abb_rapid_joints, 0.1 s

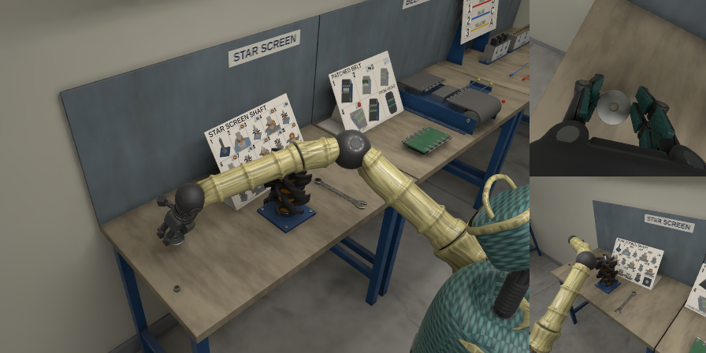R joints 121 9 58 71 99 66 71, 970 45 71, 49 -11 -86, -21 -98 0, 55. Torso joints 330. Base. Camera 212 806 1062, 39 -70 -60, -87 -49 0
MoveAbsJ [120.6,9.2,58.5,71.3,98.6,66.0,70.6], vmax, fine, tool0;
g_MoveTo 55.2;
Set_torso [330.1];
Set_base [0.0,0.0,0.0];

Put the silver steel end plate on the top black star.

MoveAbsJ [124.1,13.8,59.3,77.0,99.1,66.5,68.5], vmax, fine, tool0;
g_MoveTo 45.5;
Set_base [0.1,0.1,0.0];
